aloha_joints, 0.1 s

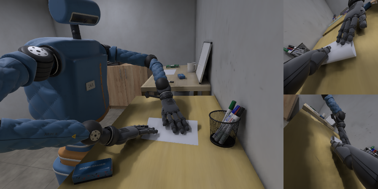R joints 63 77 -91 126 53 -11 6, 424 -216 714, 17 24 -96, 55 78 30, 27, tips 59 103 74, 33 143 96, 6 151 104, -22 145 97. L joints 86 19 -101 89 60 -28 20, 553 -67 722, 8 -16 -98, -43 88 -18, 29, tips 58 -103 74, 33 -143 96, 6 -153 101, -22 -144 97. Torso joints 230. Camera 615 -682 1100, -27 91 -32, 96 26 -9
[1.509, 0.335, -1.766, 1.559, 1.044, -0.490, 0.356, 0.30, 0.058, -0.103, 0.074, 0.033, -0.143, 0.096, 0.006, -0.153, 0.101, -0.022, -0.144, 0.097, 1.106, 1.338, -1.588, 2.193, 0.924, -0.197, 0.112, 0.29, 0.059, 0.103, 0.074, 0.033, 0.143, 0.096, 0.006, 0.151, 0.104, -0.022, 0.145, 0.097, 0.230]

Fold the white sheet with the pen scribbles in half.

[1.515, 0.327, -1.776, 1.550, 1.066, -0.504, 0.347, 0.26, 0.058, -0.103, 0.074, 0.033, -0.143, 0.096, 0.006, -0.147, 0.108, -0.022, -0.144, 0.098, 1.089, 1.327, -1.584, 2.175, 0.906, -0.187, 0.118, 0.28, 0.058, 0.104, 0.074, 0.033, 0.142, 0.097, 0.006, 0.153, 0.101, -0.022, 0.145, 0.097, 0.230]
